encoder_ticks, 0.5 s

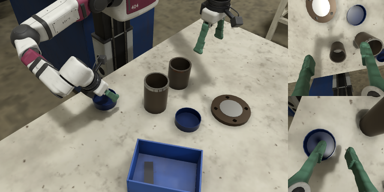R joints -8 82 93 -67 86 -96, 305 -363 84, -4 52 -85, 100 6 -1, 44. L joints 109 -4 12 -155 112 -148, 501 -89 266, 0 0 -100, 0 -100 0, 100. Torso joints 753. Camera 839 -738 749, -48 50 -73, 71 70 1
1954,2979,3111,1288,3022,957,44,3290,1998,2187,283,3319,363,100,753

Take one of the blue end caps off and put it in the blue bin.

1966,2858,3091,1165,3029,957,44,3285,1998,2199,282,3325,365,100,753
